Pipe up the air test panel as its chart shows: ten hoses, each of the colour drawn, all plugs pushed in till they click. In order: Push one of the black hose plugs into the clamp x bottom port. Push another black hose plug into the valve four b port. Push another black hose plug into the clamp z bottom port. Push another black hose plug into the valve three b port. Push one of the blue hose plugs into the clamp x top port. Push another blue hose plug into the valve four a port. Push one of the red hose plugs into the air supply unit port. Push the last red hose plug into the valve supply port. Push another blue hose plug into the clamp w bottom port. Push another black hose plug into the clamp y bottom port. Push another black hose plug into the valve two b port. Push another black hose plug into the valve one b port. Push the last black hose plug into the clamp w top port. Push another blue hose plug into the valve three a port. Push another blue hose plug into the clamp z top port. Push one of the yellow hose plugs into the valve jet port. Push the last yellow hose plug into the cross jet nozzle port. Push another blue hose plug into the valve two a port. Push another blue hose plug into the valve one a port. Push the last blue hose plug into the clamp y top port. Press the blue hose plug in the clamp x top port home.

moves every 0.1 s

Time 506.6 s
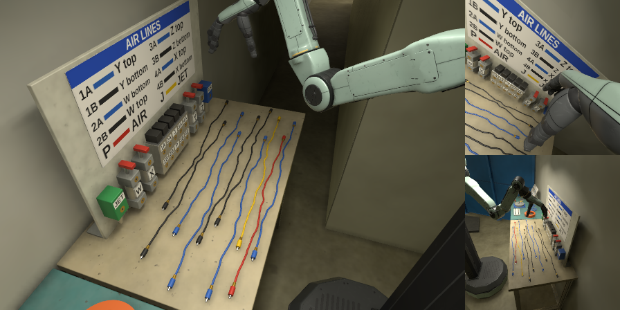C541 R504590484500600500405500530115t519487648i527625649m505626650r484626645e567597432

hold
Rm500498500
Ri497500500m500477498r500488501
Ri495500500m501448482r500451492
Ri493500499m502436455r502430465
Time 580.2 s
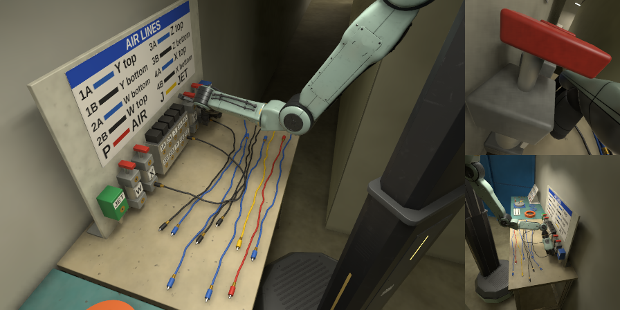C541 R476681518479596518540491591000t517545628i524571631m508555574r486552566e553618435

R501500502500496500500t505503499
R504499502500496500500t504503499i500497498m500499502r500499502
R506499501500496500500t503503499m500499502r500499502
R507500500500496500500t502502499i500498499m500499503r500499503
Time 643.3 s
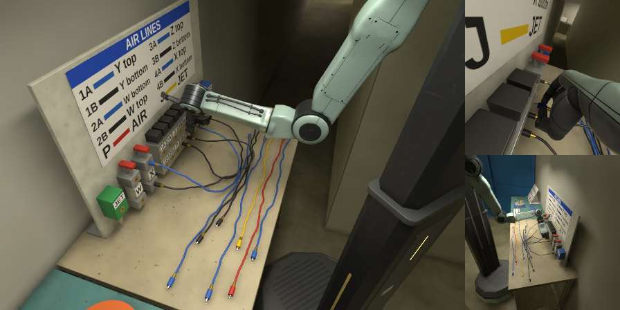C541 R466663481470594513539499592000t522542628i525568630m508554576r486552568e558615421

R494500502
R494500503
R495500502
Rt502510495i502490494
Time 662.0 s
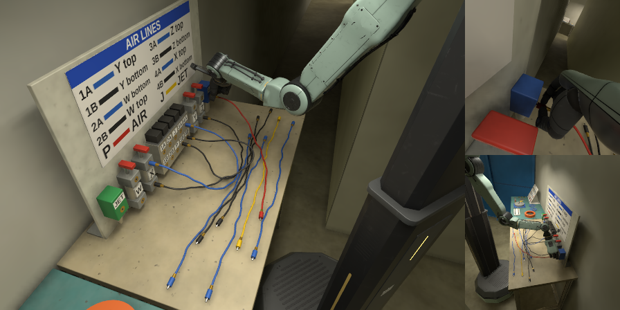C541 R483665539474596511538499593000t521544629i525569632m508554576r486552567e553608446

R490498504499505500500
R491498504500503500500
hold
hold
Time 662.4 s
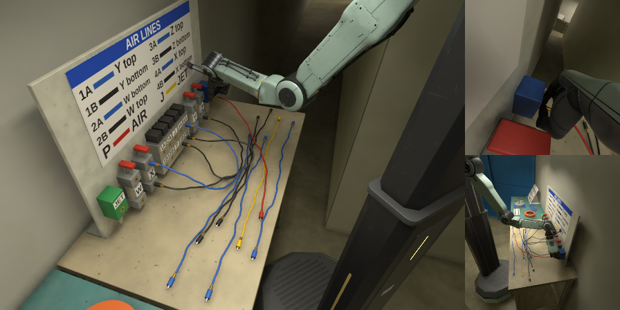C541 R482665539476596512543500591000t520544629i525569632m508554576r486552567e551606447

hold
R497499502t503512494i502488493
R499499501t500501500i500499500
Rt500499500i500501500
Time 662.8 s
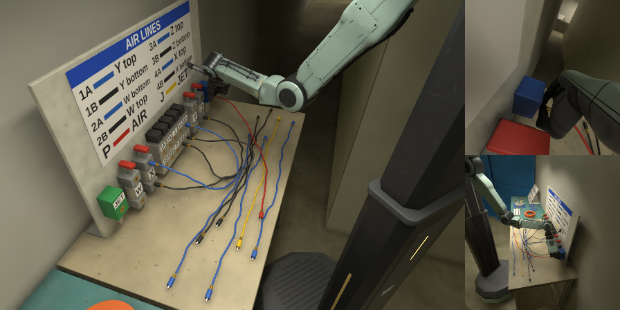C541 R482665540475596512542500591000t520543629i524570632m508554576r486552567e551606447

R499499500
Rt500498500i500501500
Rt500498500i500501500
Rt500495500i499505499m500500501r500500501
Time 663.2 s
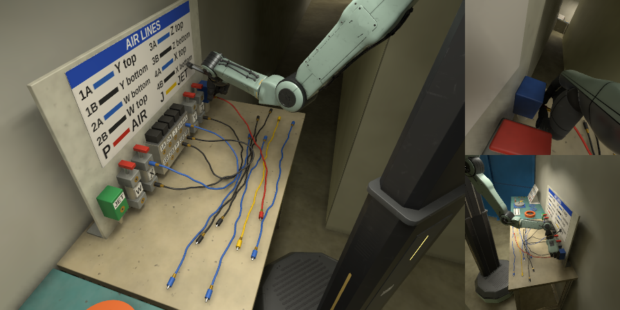C541 R481665539475596512542500591002t520542629i524571632m508554576r486552567e551606447

Rt501493500i499508499m500499506r500498506
Rt502495500i499506499m500500507
Ri500502499m500500507r500499506
R502494499m500500506r500499506
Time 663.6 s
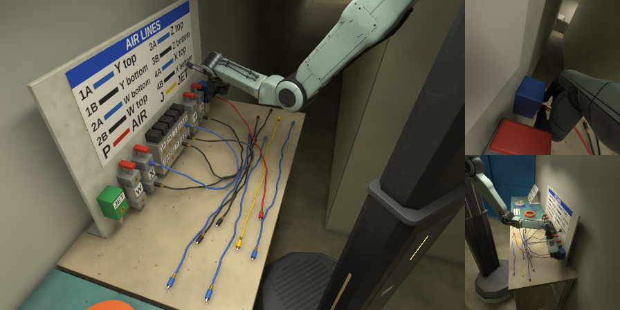C541 R481664539475596512542500591011t521536629i524578631m508554584r486550574e551606447

R505483496500499500500m500499505r500499506
R509479488499496501500m500499505r500499504
R514481478498492501500t501500500m500499503
R517485471498488501500r500500501
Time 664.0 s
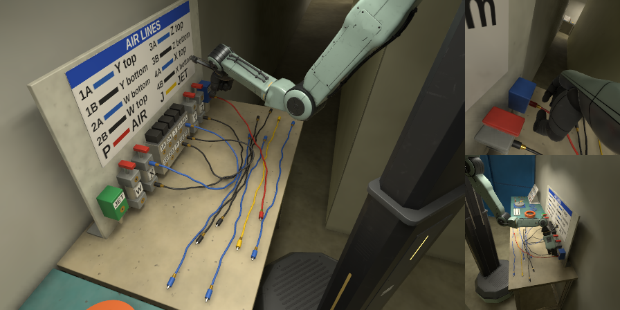C541 R486656532473596508534501594010t522536629i524578630m508552589r486549579e557610442

R516490466498485502500
R515496462497483502500
R514500460496483502500
R513502460496483502500
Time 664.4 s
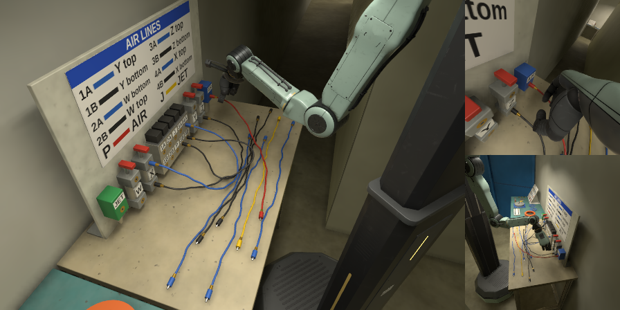C541 R493654515470595497510506599010t522536629i524578630m508552589r486549580e571617430

R512503460496483502500
R512504461496482501500
R513504461495482501500
R514503460495483501500
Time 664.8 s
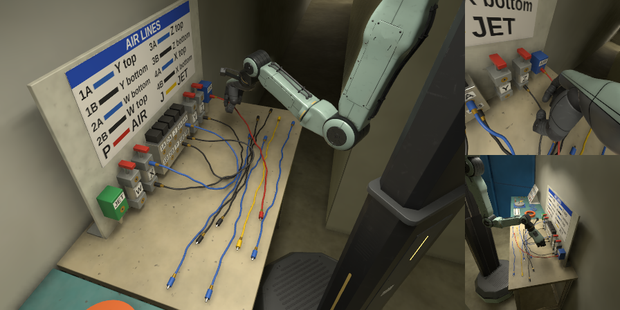C541 R499655497471594484484511598010t522536629i524578630m508552589r486549580e582619420

R514502460495483501500
R514502460495483500500
R512502460496483500500
R510502462496483500500
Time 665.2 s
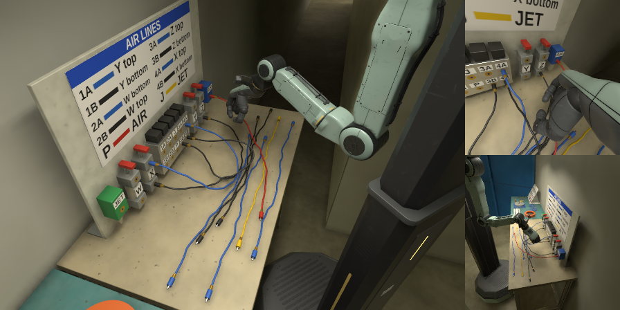C541 R505655479476593472459516590010t522536629i524578630m508552589r486549580e591620410

R509503469496485500500
R508503477496489500500
R505502487497494499500
hold
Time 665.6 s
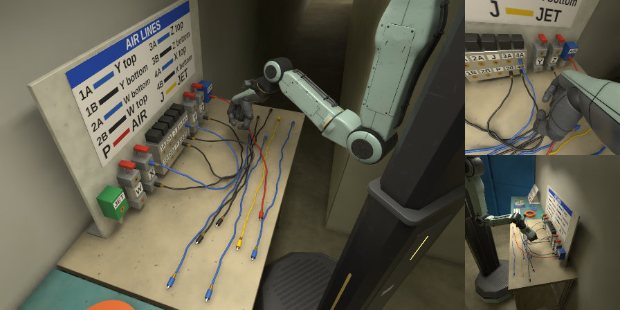C541 R508656470481592466448520583010t522536629i524578630m508552589r486549580e595619406

hold
hold
B499500500
B492500500
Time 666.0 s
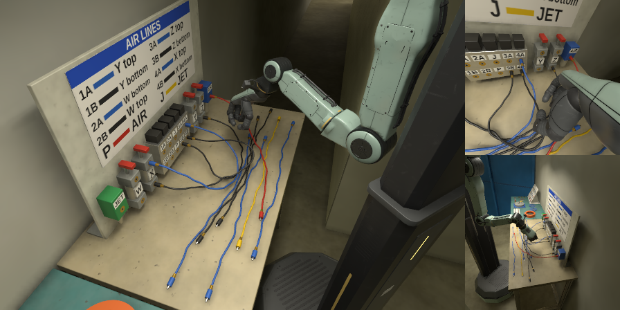C541 R508656470481592465447520582010t522536629i524578630m508552589r486549580e595619406

B481500499
B468500492
B458501486
B451502486
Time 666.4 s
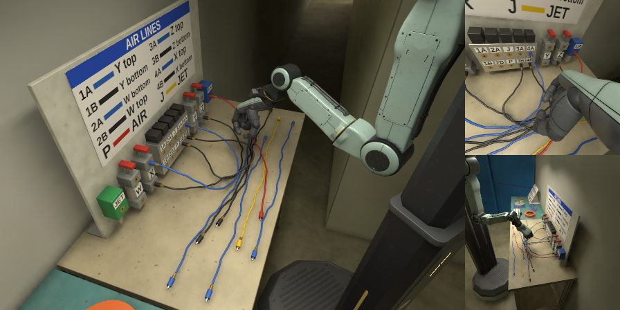C541 R515656455482592465446521582010t522536629i524578630m508552589r486549580e601620395

B448502488
B448502490
B452503491
B459503493
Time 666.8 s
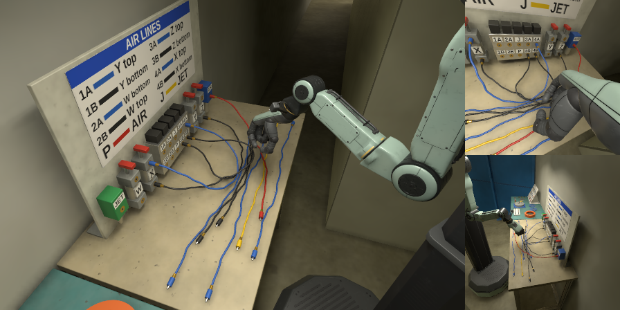C541 R527656437481592466448520583010t522536629i524578630m508552589r486549580e613619376

B468503497
B479502499
R499501503500500500500
R498502503
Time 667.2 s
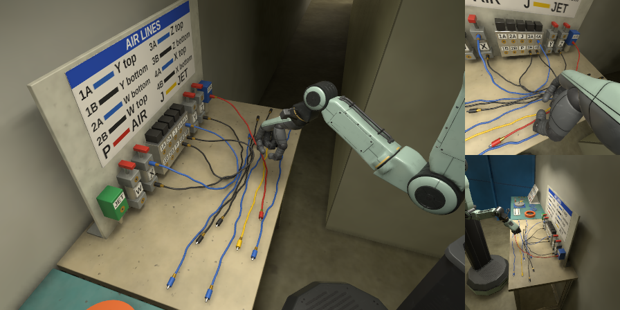C541 R532656431481592466448520583010t522536629i524578630m508552589r486549580e618619367

hold
hold
hold
hold
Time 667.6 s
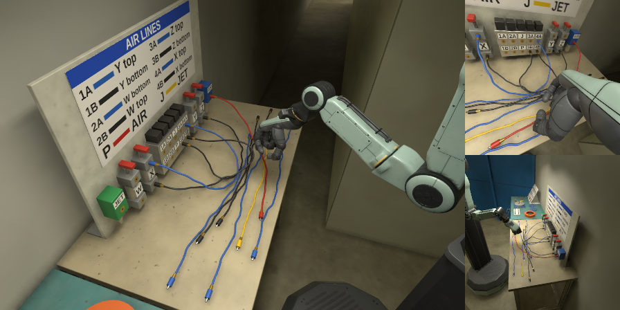C541 R531656431481592466448520583010t522536629i524578630m508552589r486549580e618619367

hold
hold
hold
hold
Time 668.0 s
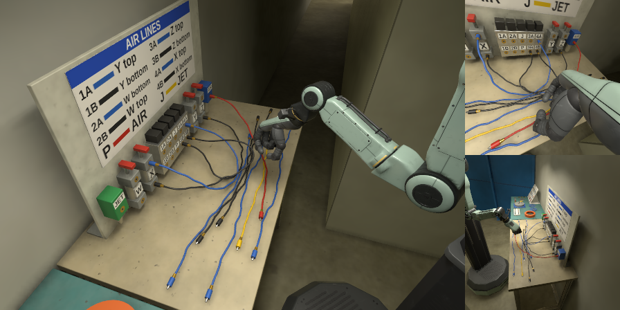C541 R531656432481592466448520583010t522536629i524578630m508552589r486549580e618619367

R501502497500497501500 B500500500
R500506495501493502500
R499509492501489502500
R499511490501486503500
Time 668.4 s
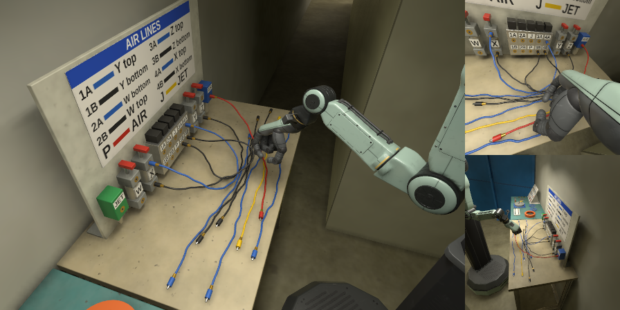C541 R531659429483592464437518575010t522536629i524578630m508552589r486549580e618619366

R498513489501485504500
R498514487501485504500
R499514487501485504500
R499515488500485503500
